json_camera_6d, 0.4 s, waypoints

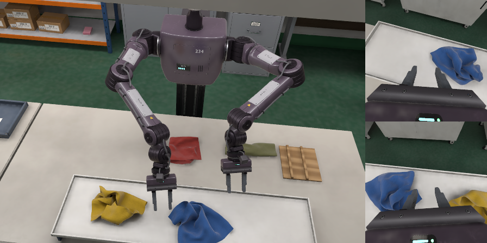R -76 324 1303, 4 99 17, -99 6 -10, 45. L 210 264 1335, 4 98 17, -99 6 -9, 47. Base. Camera 2130, 3 -69 -72
{"right": {"position": [-0.076, 0.324, 1.303], "rotation": [0.111, 0.160, -0.981, -0.993, 0.059, -0.103], "gripper": 0.045}, "left": {"position": [0.210, 0.264, 1.335], "rotation": [0.102, 0.168, -0.980, -0.994, 0.060, -0.093], "gripper": 0.047}, "base": [0.000, 0.000, 0.000]}

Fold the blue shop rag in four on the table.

{"right": {"position": [-0.052, 0.329, 1.317], "rotation": [0.042, 0.186, -0.982, -0.999, -0.009, -0.045], "gripper": 0.039}, "left": {"position": [0.200, 0.293, 1.322], "rotation": [0.287, 0.110, -0.952, -0.937, 0.236, -0.256], "gripper": 0.041}, "base": [0.000, 0.000, 0.000]}
